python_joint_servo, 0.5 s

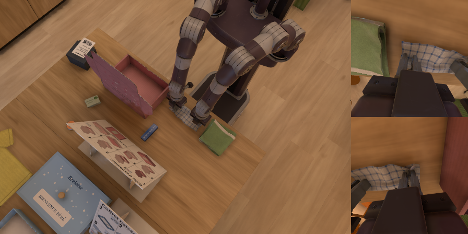R joints -16 64 16 81 5 20 10, 477 -65 15, 0 3 -100, 0 -100 -3, 10. L joints -14 59 25 76 5 20 10, 475 76 15, 1 -3 -100, 0 -100 3, 15. Torso joints 812. Base. Camera 968 264 1355, -31 -20 -93, -63 78 4
right.servo_j([-0.273, 1.112, 0.271, 1.406, 0.093, 0.341, 0.183])
right.gripper.move(0.010)
left.servo_j([-0.250, 1.023, 0.440, 1.320, 0.090, 0.343, 0.169])
left.gripper.move(0.015)
torso.move(0.812)
base.move(0.000, 0.000, 0.000)

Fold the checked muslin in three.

right.servo_j([-0.250, 1.104, 0.287, 1.401, 0.251, 0.336, 0.009])
right.gripper.move(0.007)
left.servo_j([-0.227, 1.018, 0.460, 1.308, 0.255, 0.342, -0.010])
left.gripper.move(0.008)
